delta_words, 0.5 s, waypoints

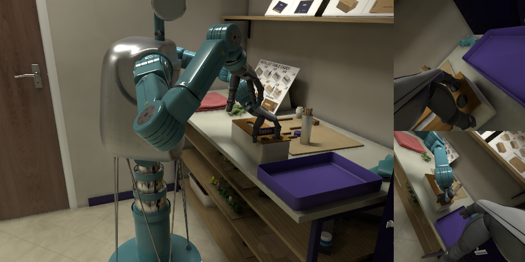R 136 252 914, 0 100 0, 76 1 65, 96, tips 15 -12 123, 21 106 124, 4 106 125. L 261 448 1137, 1 100 1, -96 2 -28, 73, tips 14 -2 125, 21 -91 126, 4 -90 125. Base. Camera 1375, 0 34 94, 100 0 0

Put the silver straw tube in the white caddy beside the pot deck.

Rt500500500i500500500m500500500 L right 16 up 43 away 13 tipaway 0 open 1t500501500i500500500m500500500 B500499500
